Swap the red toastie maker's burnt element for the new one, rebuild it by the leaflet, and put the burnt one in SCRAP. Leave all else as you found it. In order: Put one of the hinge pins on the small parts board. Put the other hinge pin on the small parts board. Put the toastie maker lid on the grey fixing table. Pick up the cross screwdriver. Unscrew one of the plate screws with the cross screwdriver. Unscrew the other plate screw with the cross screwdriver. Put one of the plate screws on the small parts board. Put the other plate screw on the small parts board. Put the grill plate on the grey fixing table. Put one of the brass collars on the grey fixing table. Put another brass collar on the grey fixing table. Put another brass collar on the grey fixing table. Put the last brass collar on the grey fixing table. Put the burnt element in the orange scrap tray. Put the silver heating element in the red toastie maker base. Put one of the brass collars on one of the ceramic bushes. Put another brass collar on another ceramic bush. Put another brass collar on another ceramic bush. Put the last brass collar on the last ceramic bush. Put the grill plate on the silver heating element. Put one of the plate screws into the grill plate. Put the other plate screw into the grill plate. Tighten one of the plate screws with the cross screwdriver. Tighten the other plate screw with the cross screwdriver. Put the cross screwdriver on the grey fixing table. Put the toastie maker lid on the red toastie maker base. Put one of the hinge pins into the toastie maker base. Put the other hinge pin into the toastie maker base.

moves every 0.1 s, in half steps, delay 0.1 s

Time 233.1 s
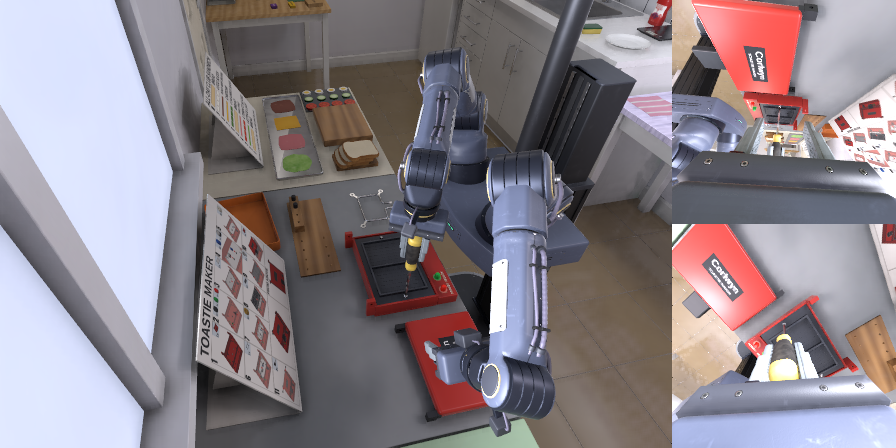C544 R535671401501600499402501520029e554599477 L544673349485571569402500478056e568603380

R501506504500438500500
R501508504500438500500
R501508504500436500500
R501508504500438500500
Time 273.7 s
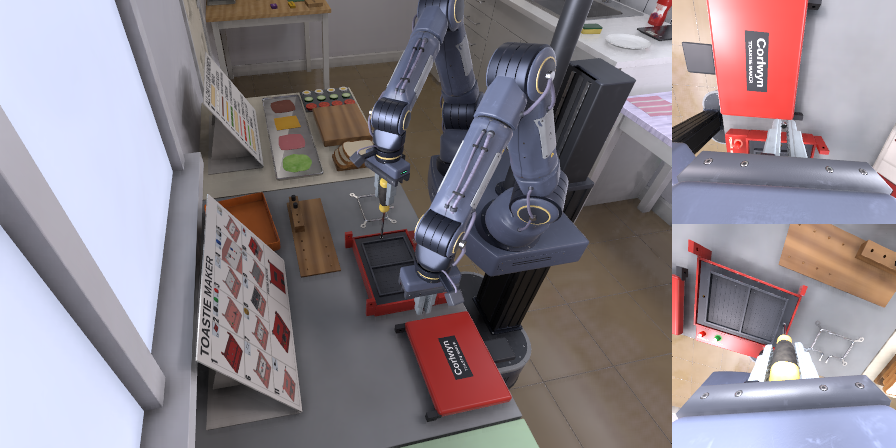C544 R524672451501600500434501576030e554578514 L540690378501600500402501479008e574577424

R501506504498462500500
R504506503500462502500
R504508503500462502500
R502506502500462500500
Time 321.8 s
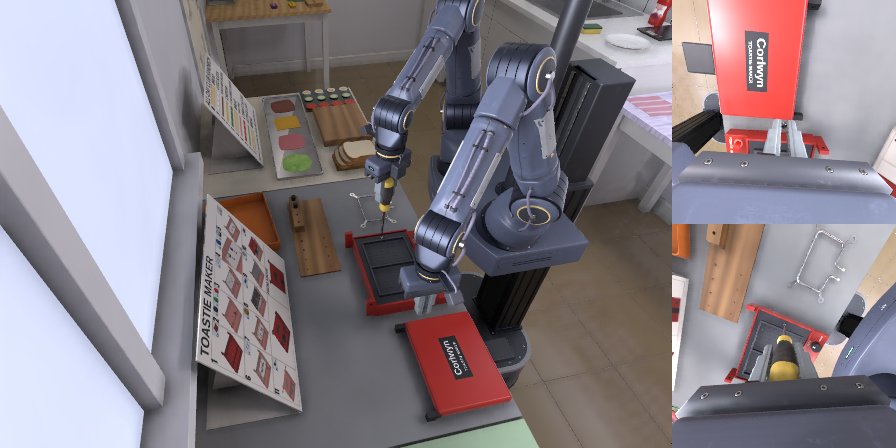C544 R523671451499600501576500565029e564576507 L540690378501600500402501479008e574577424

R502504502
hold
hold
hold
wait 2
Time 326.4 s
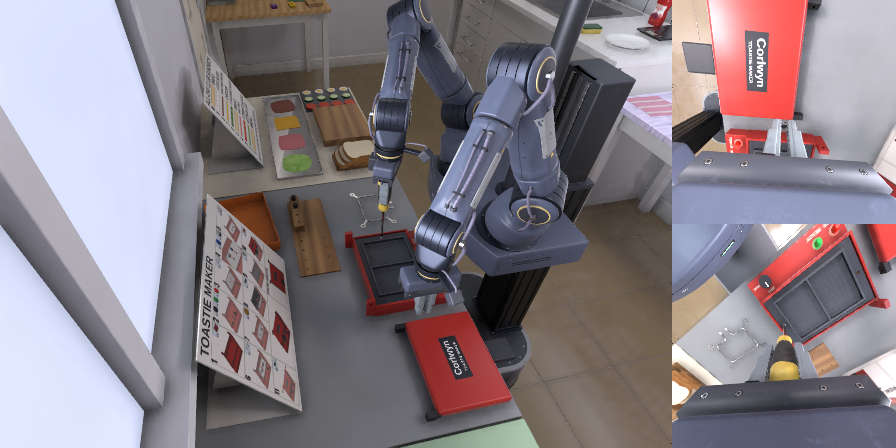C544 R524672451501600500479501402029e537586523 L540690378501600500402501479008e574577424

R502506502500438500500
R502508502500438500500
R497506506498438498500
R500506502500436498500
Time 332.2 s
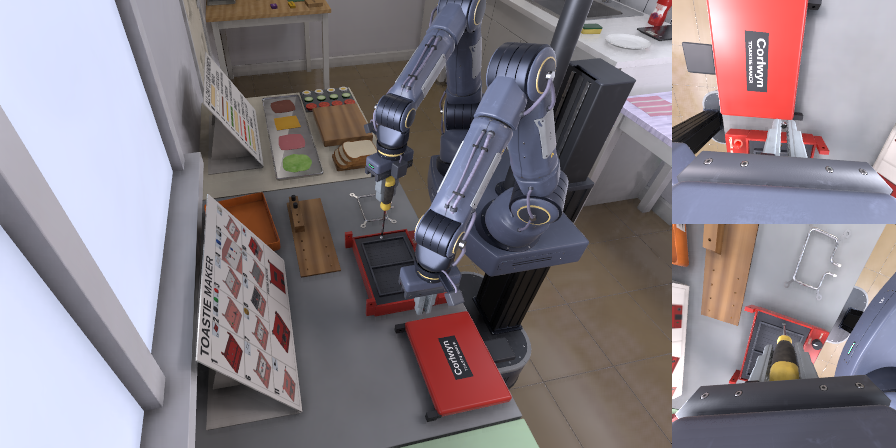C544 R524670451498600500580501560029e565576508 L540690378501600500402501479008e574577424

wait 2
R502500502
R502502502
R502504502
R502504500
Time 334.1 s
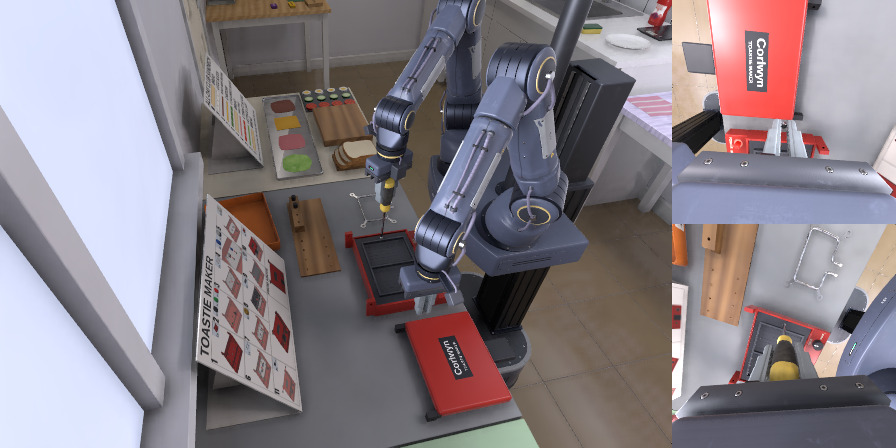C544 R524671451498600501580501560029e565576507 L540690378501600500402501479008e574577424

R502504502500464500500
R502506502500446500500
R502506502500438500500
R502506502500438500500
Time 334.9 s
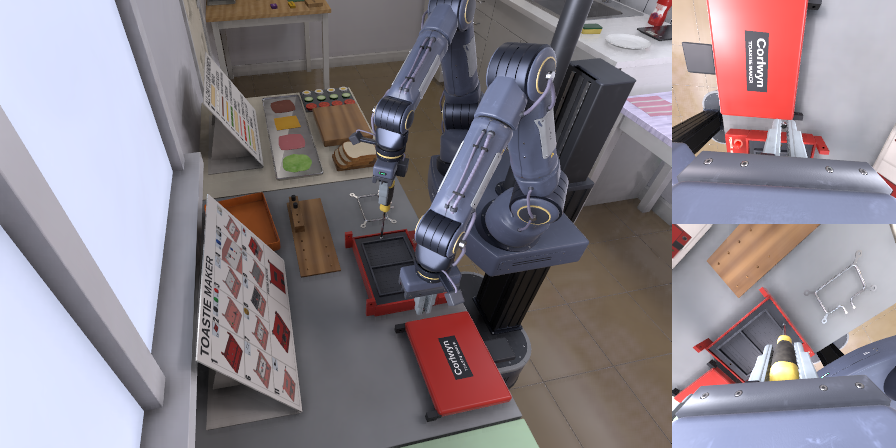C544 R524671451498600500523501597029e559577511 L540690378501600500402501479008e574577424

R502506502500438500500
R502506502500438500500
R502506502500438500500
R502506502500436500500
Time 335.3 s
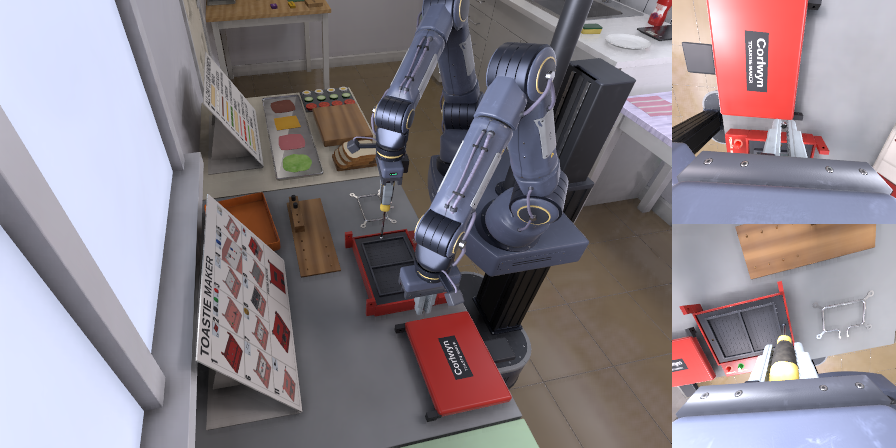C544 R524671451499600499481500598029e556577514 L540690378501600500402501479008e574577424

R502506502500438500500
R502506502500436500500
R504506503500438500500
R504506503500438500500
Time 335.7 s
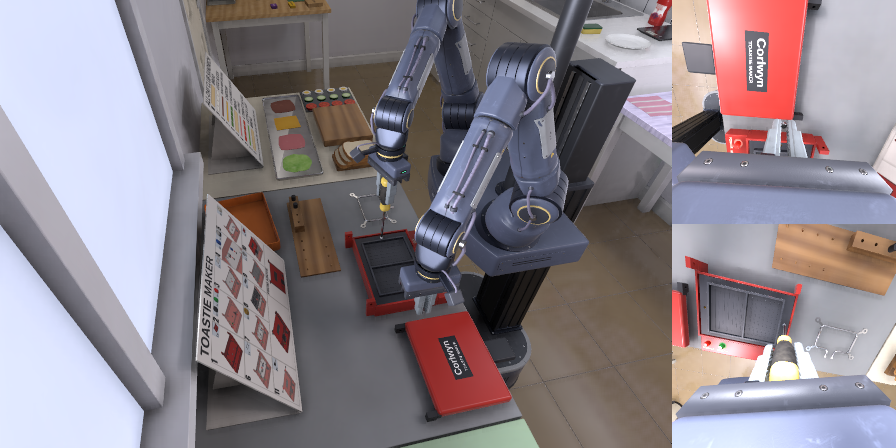C544 R524671451499600499440500580029e553578516 L540690378501600500402501479008e574577424

R504506503500438500500
R504506503500438500500
R500506502500438498500
R500506502500438498500
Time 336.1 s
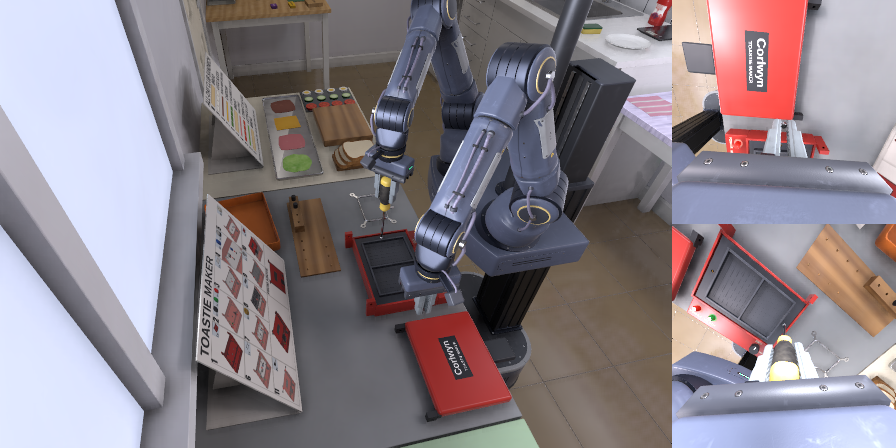C544 R524671451499600499413500548029e550579518 L540690378501600500402501479008e574577424

R504506503500436500500
R506506503500438502500
R502506502500438500500
R499506504500438498500
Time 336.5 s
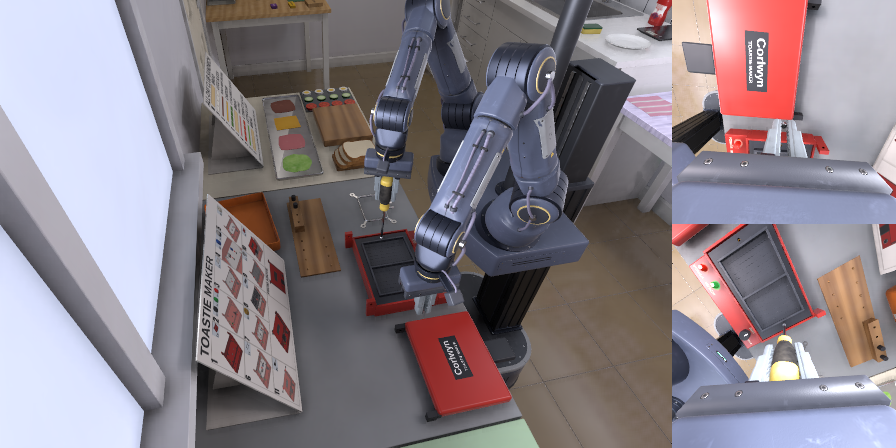C544 R524671451500600499400500507029e547581519 L540690378501600500402501479008e574577424

R500508502500438498500
R502506502500438500500
R502506502500436500500
R501506506498436500500
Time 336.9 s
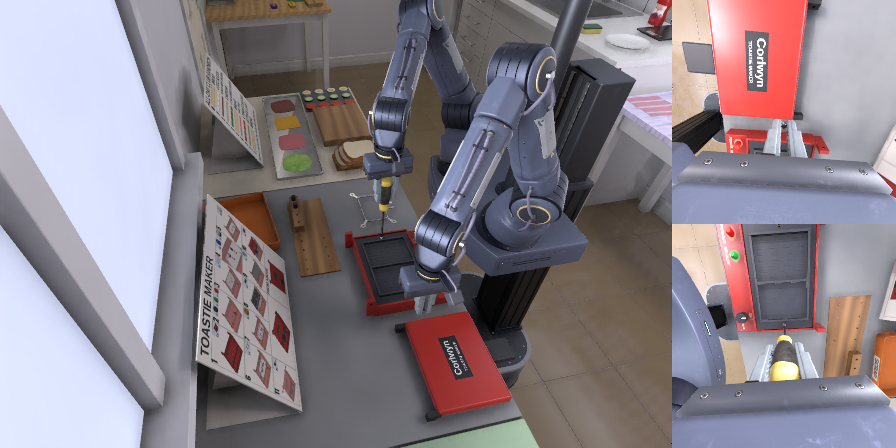C544 R524671451501600499407501464029e543583521 L540690378501600500402501479008e574577424

R501506506498438500500
R506506503500438502500
R506508501502438502500
R501506504500438500500
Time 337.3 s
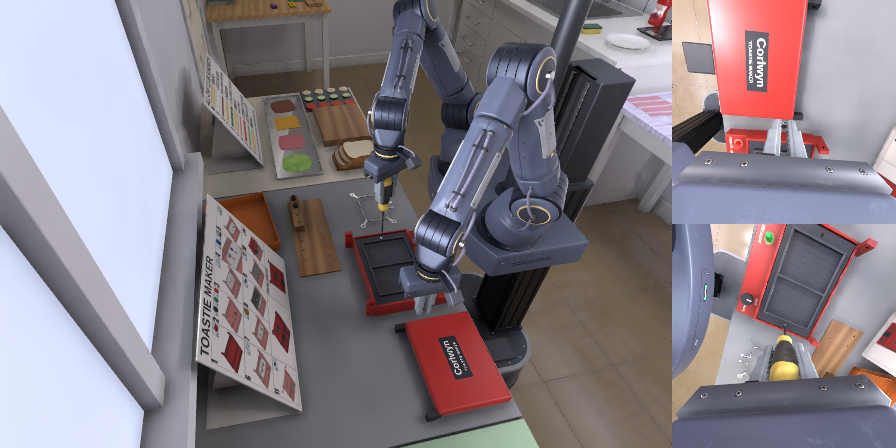C544 R524671451501600499431500428029e541584522 L540690378501600500402501479008e574577424

R499506504500438498500
R500506502500438498500
R502508502500438500500
R502506502500438500500
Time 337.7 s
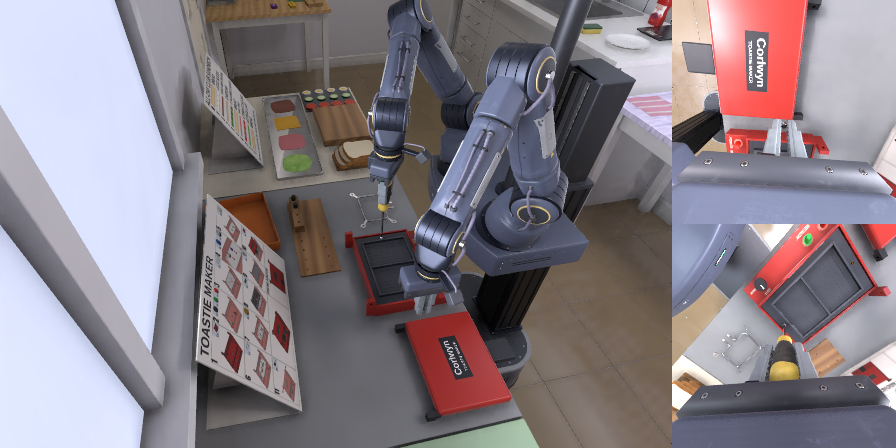C544 R524671451502600500467501406029e537586523 L540690378501600500402501479008e574577424

R502506502500438500500
R502506502500438500500
R502506502500438500500
R502506502500438500500
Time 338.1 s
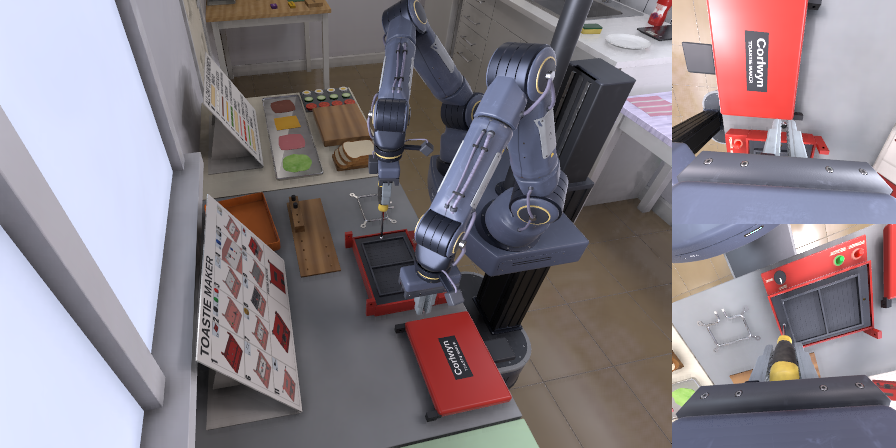C544 R523671451502600501509501400029e534589524 L540690378501600500402501479008e574577424

R502506502500436500500
R501506506498436500500
R501506506498438500500
R501502504500454500500
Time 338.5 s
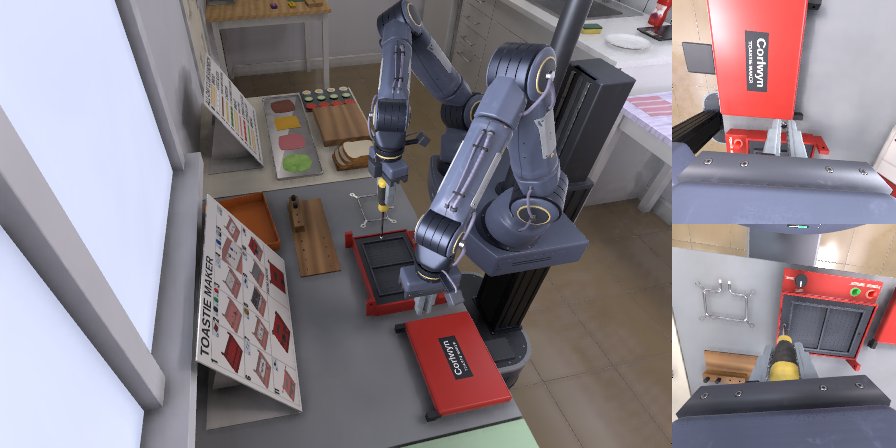C544 R523671451501600501551500414029e532591526 L540690378501600500402501479008e574577424

R502496500502480500500
R502496500502500500500
R505496505500508502500
R506496503500508502500
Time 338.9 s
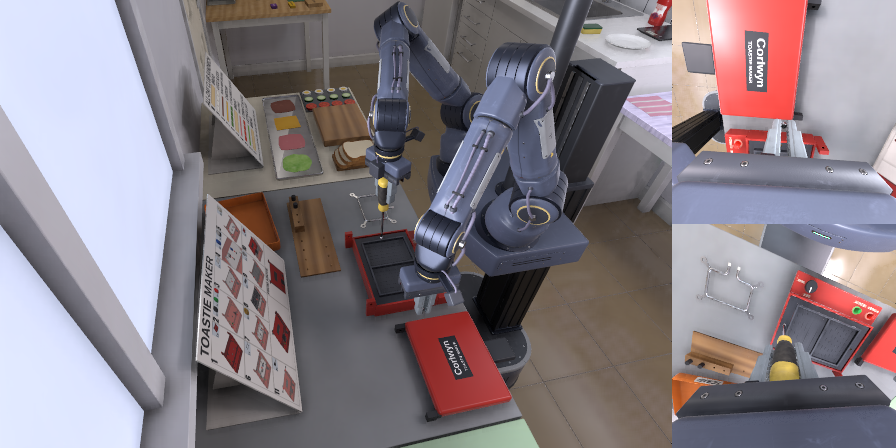C544 R523671451501600501562501421029e531591526 L540690378501600500402501479008e574577424

R504494503
R502494500
R502494502
hold
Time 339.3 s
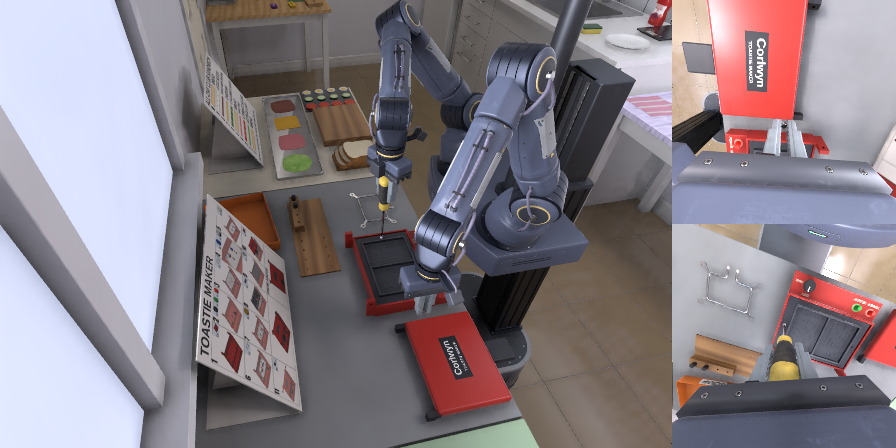C544 R524670451500600501559501420029e532591526 L540690378501600500402501479008e574577424

R502496502
hold
hold
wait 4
R502500502500520500500
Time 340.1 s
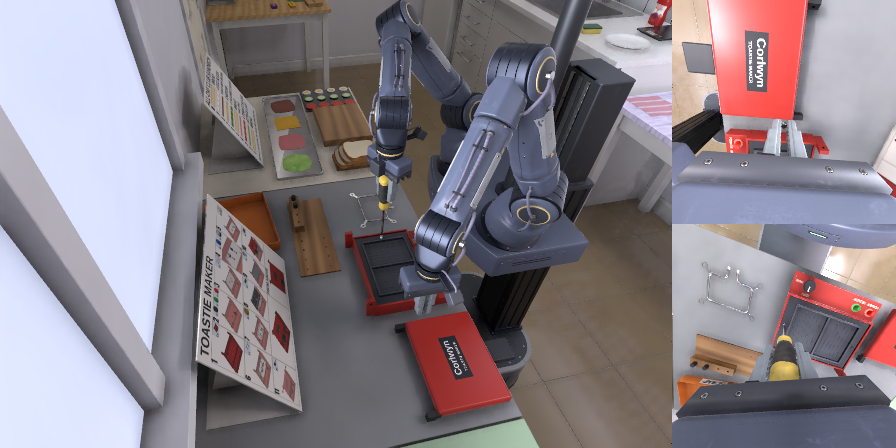C544 R524670451500600501559501420029e532591526 L540690378501600500402501479008e574577424

R502500500500556500500
R502498500500586500500
R502496502498594500500
R501498504498596500500
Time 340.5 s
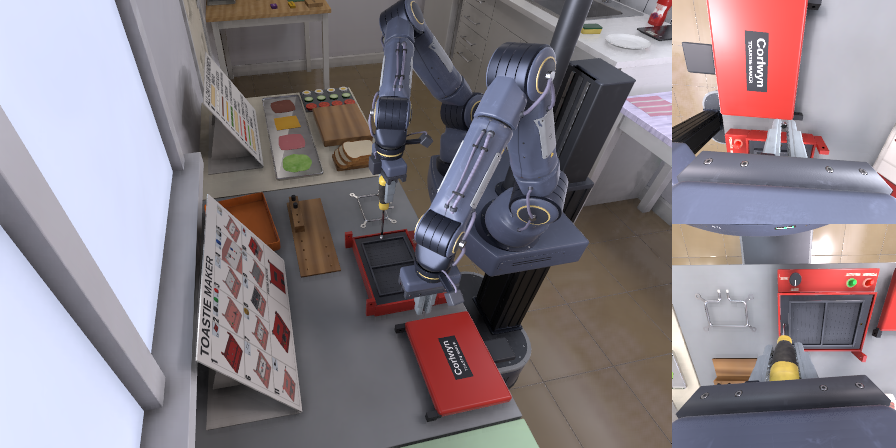C544 R524670451501600501513501401029e535588525 L540690378501600500402501479008e574577424

R502500502500596500500
R502498498502596500500
R502498500500594500500
R502498502500596500500
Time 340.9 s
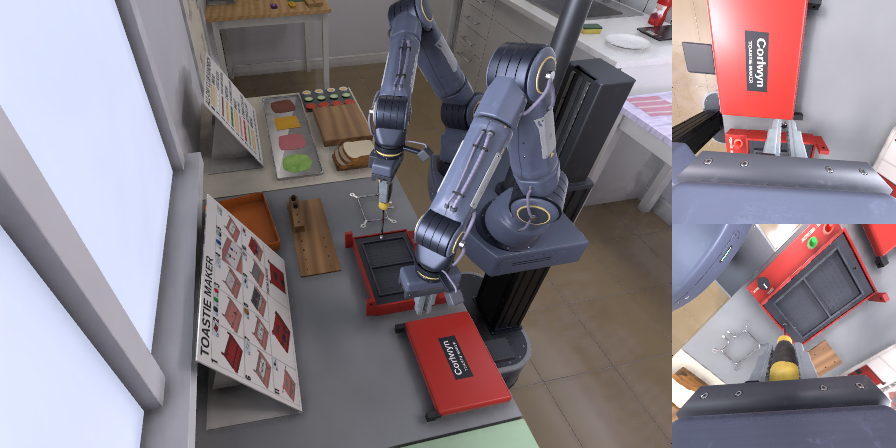C544 R524670451502600500447501415029e540584523 L540690378501600500402501479008e574577424

R501498504500596500500
R502498500500596500500
R502498502500594500500
R502498502500598500500
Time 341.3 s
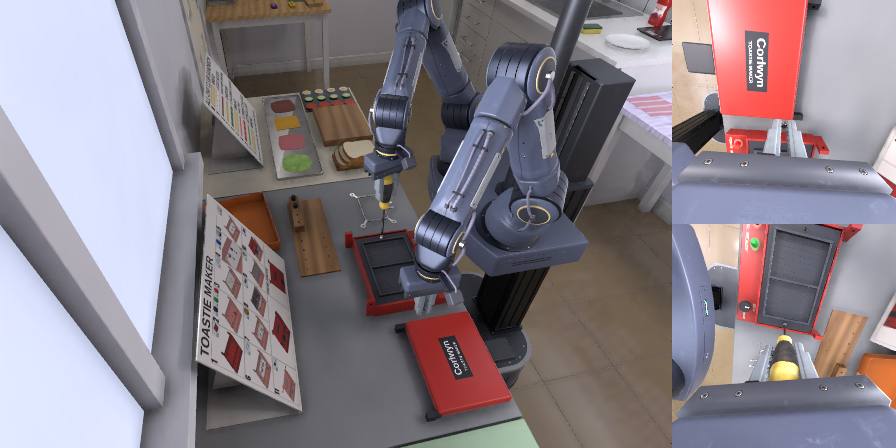C544 R524670452501600499405501467029e545582521 L540690378501600500402501479008e574577424

R500498502500596500500
R502498500500598500500
R502498500500594500500
R502498502500596500500
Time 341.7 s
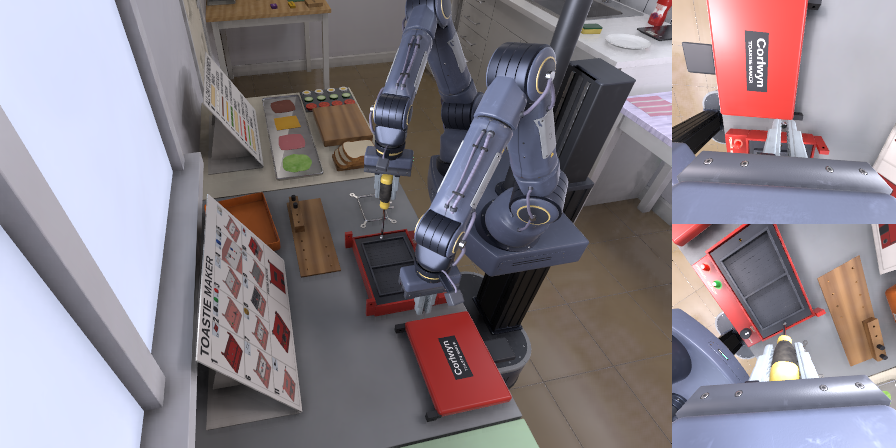C544 R524670451500600498406501534029e550579519 L540690378501600500402501479008e574577424

R500498502500596500500
R500496502500598500500
R502496502500596500500
R502498502500598500500
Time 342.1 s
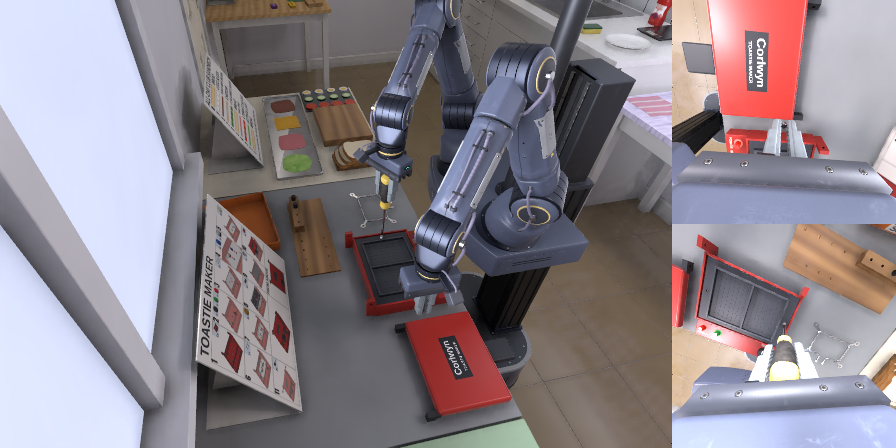C544 R524670451500600499449501586029e555578516 L540690378501600500402501479008e574577424

R502498502500596500500
R500498502500596500500
R500498502500594500500
R502498502500596500500
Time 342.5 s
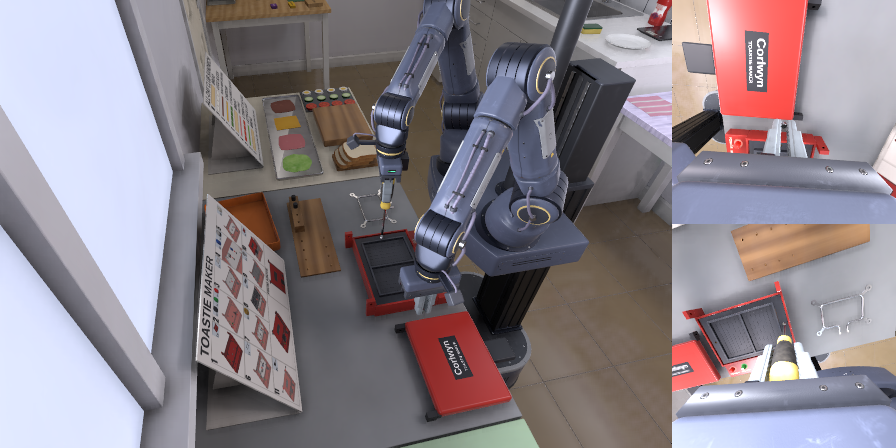C544 R524670451499600499514501599029e559576513 L540690378501600500402501479008e574577424

R506498503500596502500
R506498503500596502500
R502498502500596500500
R500498500500576500500
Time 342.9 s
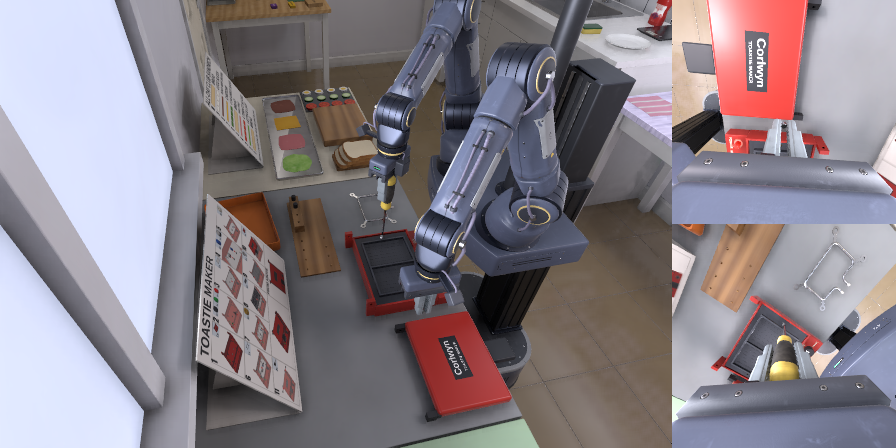C544 R524670451499600500574501568029e564576509 L540690378501600500402501479008e574577424

R502498502500538500500
R502498502500512500500
hold
hold
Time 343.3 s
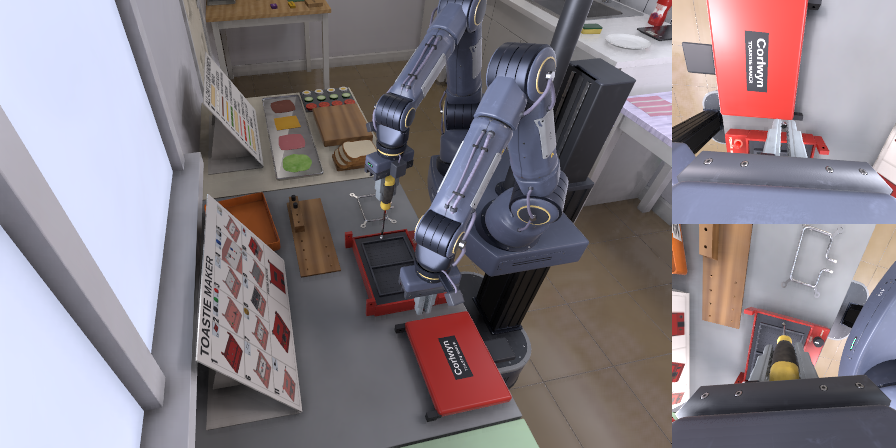C544 R524670451499600501585501553029e565576508 L540690378501600500402501479008e574577424

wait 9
R500500500
hold
R502498502
hold
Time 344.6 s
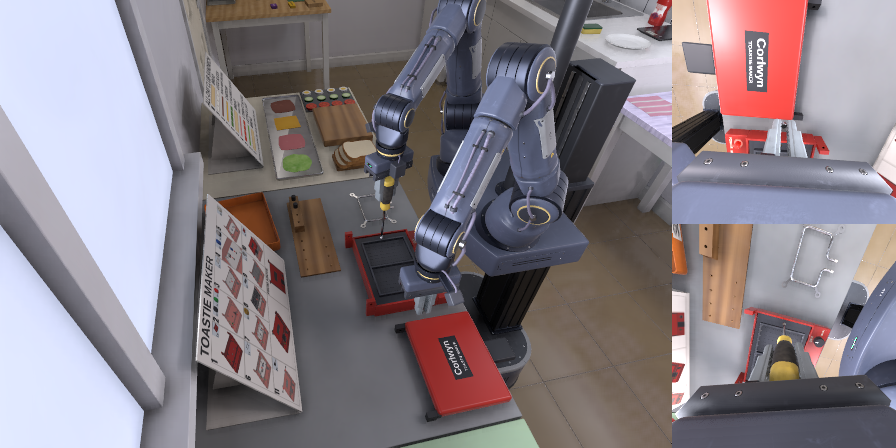C544 R524670451499600501584501554029e565576507 L540690378501600500402501479008e574577424

hold
hold
R502502500
hold
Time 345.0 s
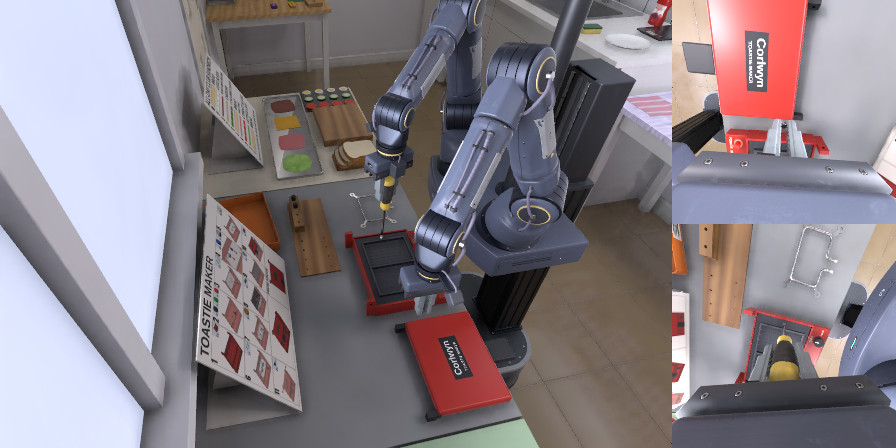C544 R524670451499600501584501554029e565576507 L540690378501600500402501479008e574577424

R502504502
R500504502
R500504502
R502504502
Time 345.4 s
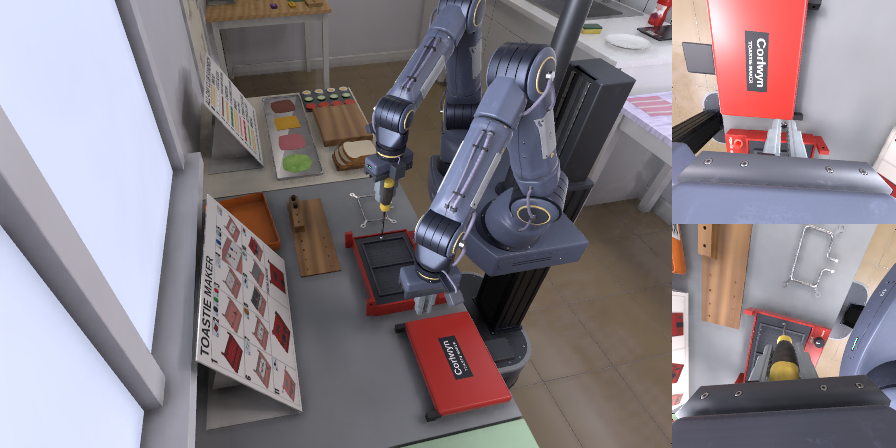C544 R523671451499600501584500554029e565576507 L540690378501600500402501479008e574577424

R502504502
hold
hold
R502504502
hold
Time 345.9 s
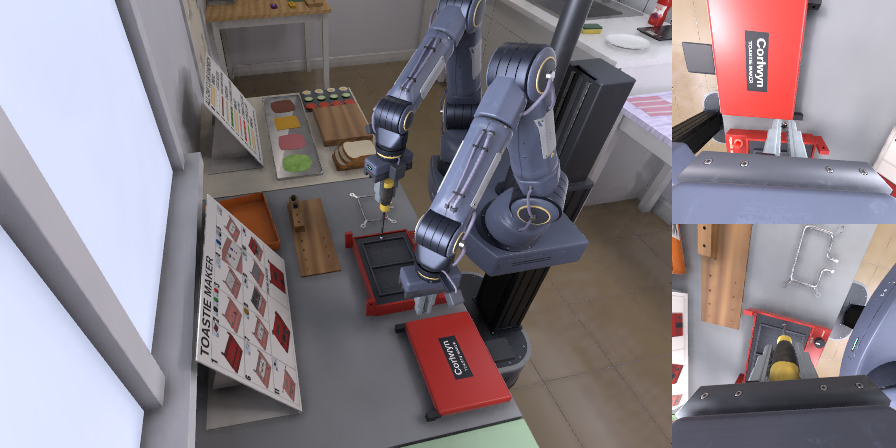C544 R523671451499600501584500554029e565576507 L540690378501600500402501479008e574577424

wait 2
R502504502
hold
R502506500500496500500
R502506500500476500500
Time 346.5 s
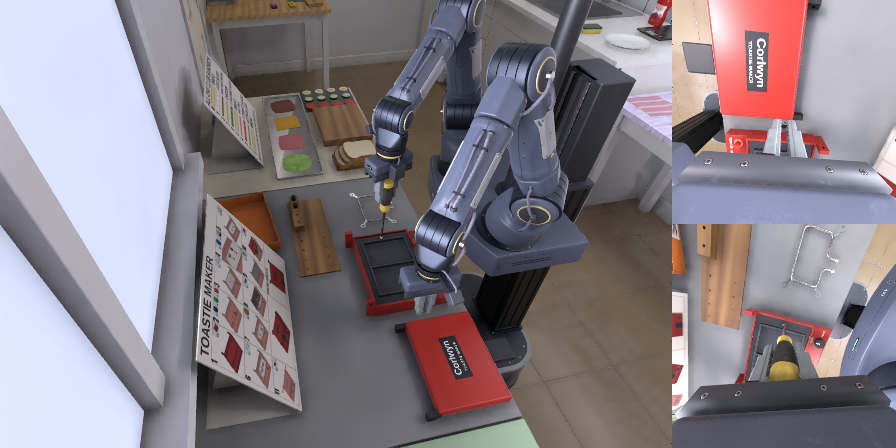C544 R524671451499600501584500554029e565576507 L540690378501600500402501479008e574577424

R502506500500454500500
R501506504498440500500
R501506504498438500500
R501506504498436500500
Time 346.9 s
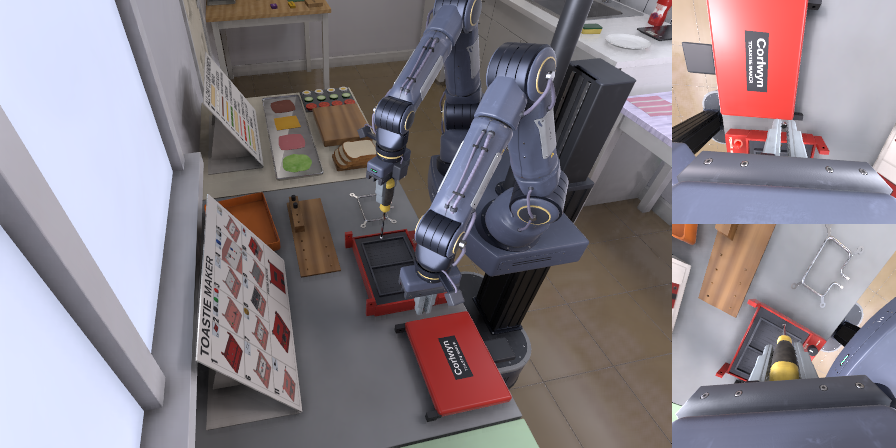C544 R524671451499600500559501581029e562576509 L540690378501600500402501479008e574577424

R502506502500438500500
R502506502500438500500
R502506502500438500500
R502506502500438500500
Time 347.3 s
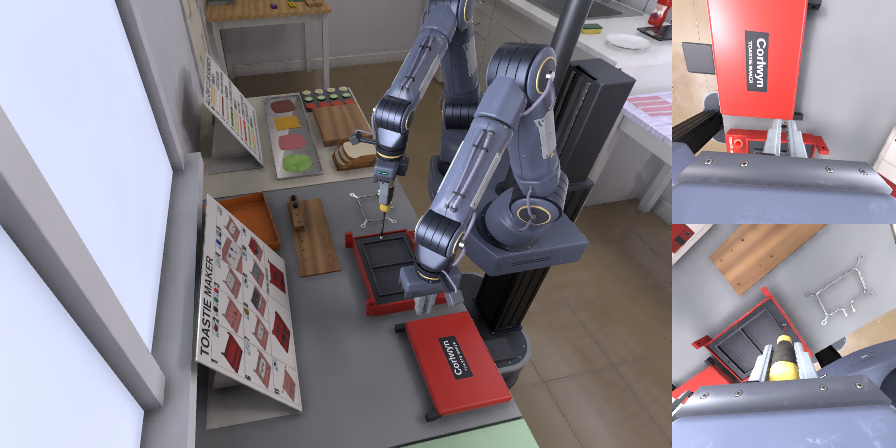C544 R524671451498600500519501598029e559577512 L540690378501600500402501479008e574577424

R502506502500438500500
R502506502500438500500
R502506502500438500500
R502506502500438500500
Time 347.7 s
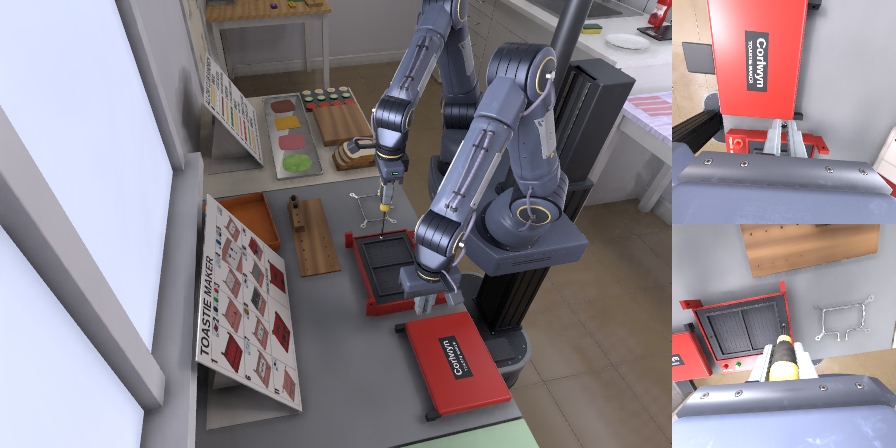C544 R524671451499600499476501597029e556577514 L540690378501600500402501479008e574577424

R502506502500438500500
R502506502500438500500
R502506502500438500500
R502506502500438500500
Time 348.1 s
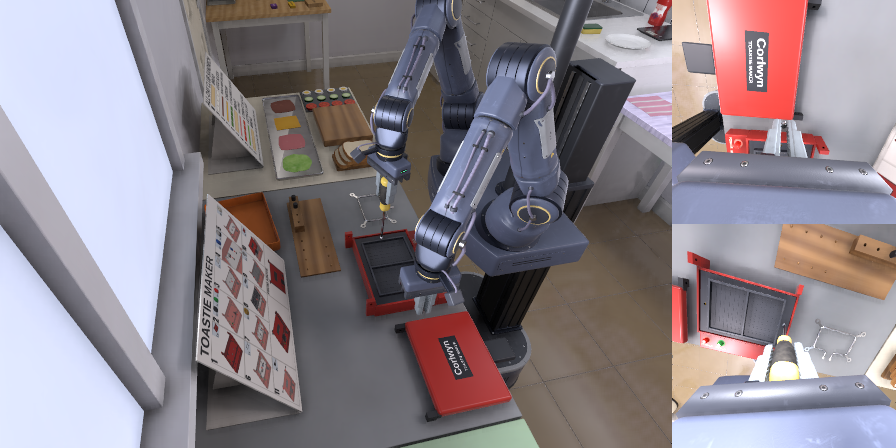C544 R524671451499600499438501578029e553578516 L540690378501600500402501479008e574577424

R502506502500438500500
R502506502500438500500
R502506502500436500500
R502506502500436500500
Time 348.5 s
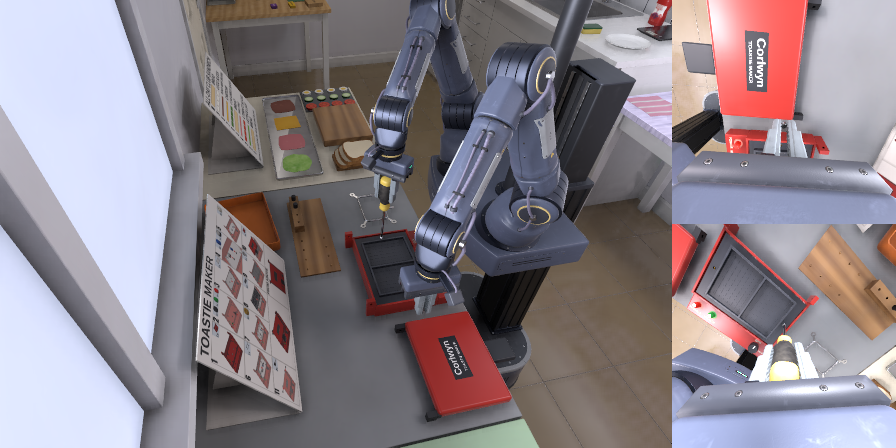C544 R524671451500600498410501545029e550580518 L540690378501600500402501479008e574577424

R502506502500438500500
R502506502500438500500
R502506502500438500500
R502506502500438500500
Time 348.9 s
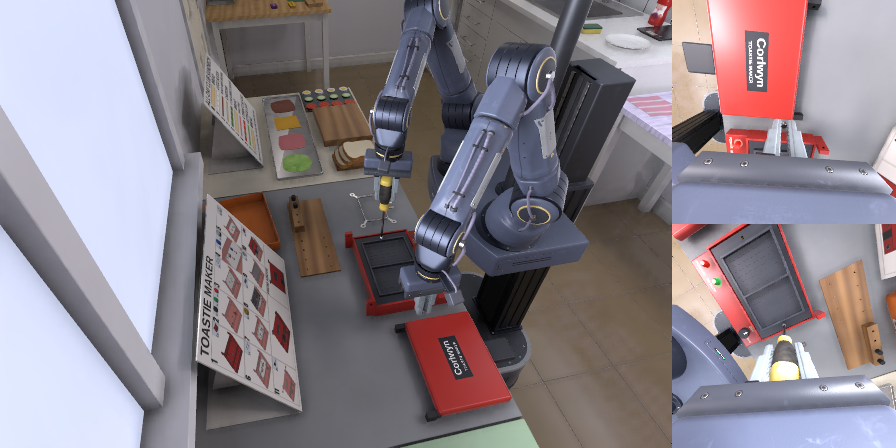C544 R524671451501600499400501502029e547581519 L540690378501600500402501479008e574577424

R502506502500438500500
R502506502500438500500
R502506502500438500500
R502506502500438500500
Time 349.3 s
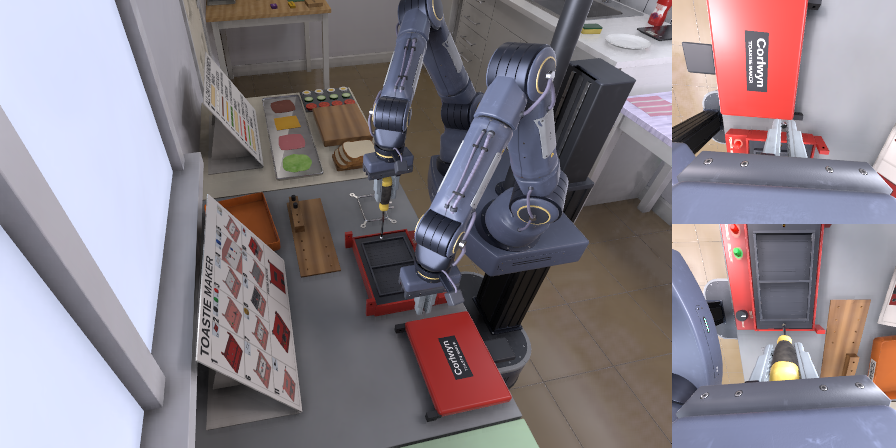C544 R524671451501600499409501460029e543583521 L540690378501600500402501479008e574577424

R502506502500438500500
R502506502500438500500
R501504506498442500500
R501498506498466500500
